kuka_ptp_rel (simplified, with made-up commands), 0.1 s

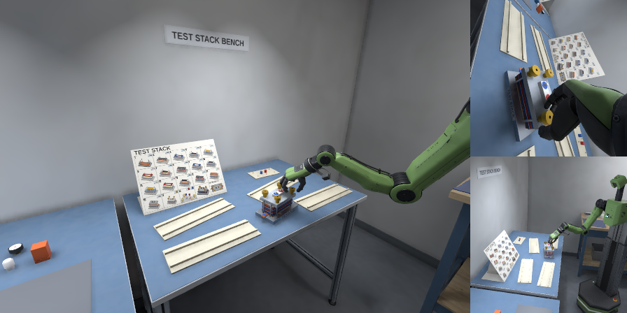R joints 18 12 97 -74 -16, 583 -282 111, 6 -37 -93, 99 16 0, 36, tips 15 21 124, 24 72 125, 6 72 125, -10 40 66. Torso joints 790. Base. Camera 539 613 559, 32 -89 -32, -94 -34 1

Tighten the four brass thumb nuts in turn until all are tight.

PTP_REL {A1 0.10, A2 -0.08, A3 -0.10, A4 -0.10, A5 0.25}
GRIP(26.6)
SET_thumb({thumb_x 0.1, thumb_y 5.9, thumb_z 0.0})
SET_index({index_x 0.0, index_y -5.7, index_z 0.0})
SET_middle({middle_x 0.0, middle_y -6.0, middle_z 0.0})
